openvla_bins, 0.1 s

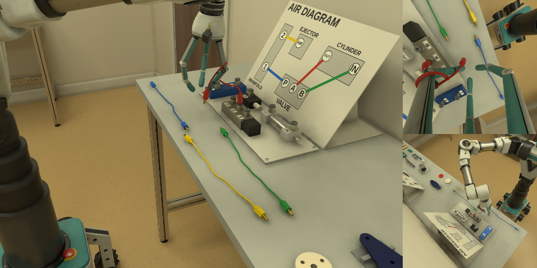R -2 -129 978, -12 81 57, -82 -41 41, 31, tips 0 -21 199, 20 11 200, -19 11 199. Base. Camera 494, 0 -85 -52

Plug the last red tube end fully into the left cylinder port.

130 128 129 126 152 142 44 128 128 128 128 128 128 128 128 128 128 128 128
